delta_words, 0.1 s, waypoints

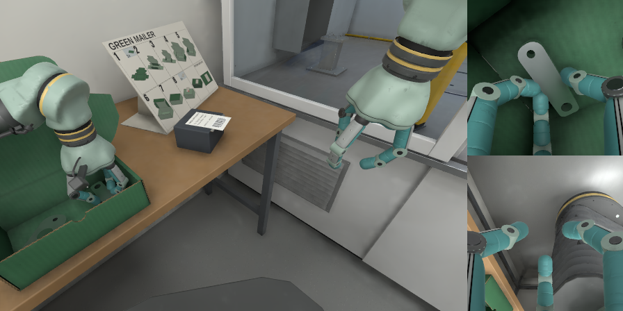R 194 233 294, -9 98 15, 7 15 -99, 44, tips 0 -30 146, 26 15 147, -26 15 146. L -286 383 344, 0 100 0, -66 0 -75, 19, tips 0 27 146, 7 -10 141, -8 -10 141. Base. Camera 402, 0 62 78, 100 0 0

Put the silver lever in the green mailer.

R left 1 near 1 close 1t500500500i500500499m501500500 L up 1 tipaway 0 open 7t500505500i504498501m496498501 B500500500
